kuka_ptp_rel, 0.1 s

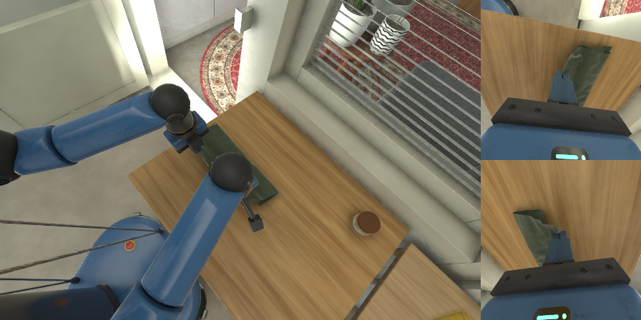R joints -20 0 103 -4 -94 -70, 453 -92 71, 17 0 -98, -98 1 -17, 2. L joints -20 0 103 -3 -94 -71, 454 95 71, 18 0 -98, 98 0 18, 2. Torso joints 733. Base. Camera 293 -200 679, 35 27 -90, 76 -65 9

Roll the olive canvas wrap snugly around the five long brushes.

R: PTP_REL {A1 -0.13, A2 -0.03, A3 1.67, A4 -0.80, A5 -0.01, A6 -0.08}
R: GRIP(0.0)
L: PTP_REL {A1 -0.10, A2 -0.24, A3 1.93, A4 -0.74, A5 0.39, A6 -0.09}
L: GRIP(0.0)
